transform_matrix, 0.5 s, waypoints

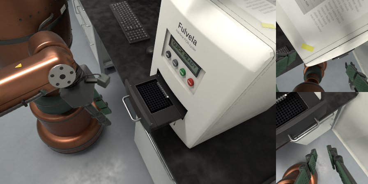R 522 -255 976, 35 7 -93, 41 -91 8, 32. L 644 21 1319, 0 0 -100, 0 -100 0, 138. Camera 692 -489 1497, -16 56 -81, 94 34 5
right matrix: 0.845 0.405 0.349 0.522 0.407 -0.910 0.072 -0.255 0.347 0.081 -0.934 0.976; gripper: 0.032
left matrix: 1.000 0.001 -0.001 0.644 0.001 -1.000 0.000 0.021 -0.001 0.000 -1.000 1.319; gripper: 0.138

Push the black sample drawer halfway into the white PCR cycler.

right matrix: 0.782 0.468 0.412 0.543 0.469 -0.877 0.107 -0.241 0.411 0.109 -0.905 0.955; gripper: 0.001
left matrix: 1.000 0.001 0.000 0.644 0.001 -1.000 0.000 0.021 0.000 0.000 -1.000 1.319
